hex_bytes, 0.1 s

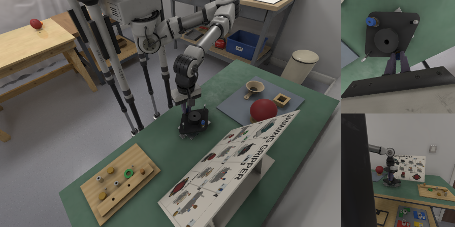R 21 539 460, 0 100 0, -93 0 -38, 12. Base. Camera 618, -7 77 63, 100 9 0

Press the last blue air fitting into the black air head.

801801824800800800F0A800800800
